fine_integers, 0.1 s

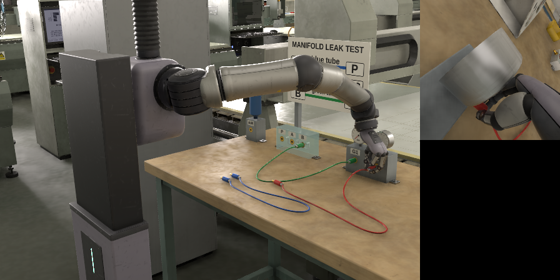R 582 -325 50, -1 29 -96, -6 -95 -29, 7, tips 11 28 104, 20 48 105, 6 48 105, -8 37 47. Base. Camera -619 -1169 569, 57 77 -29, 80 -60 -4
58185,-32476,4992,-28419,886,247,723,1118,2803,10430,2007,4809,10492,622,4763,10510,-834,3664,4663,0,0,0

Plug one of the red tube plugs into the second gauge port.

57438,-32392,4958,-28414,899,237,0,1583,4261,9974,1823,4121,10244,452,3881,10078,-833,3672,4665,1,0,-1
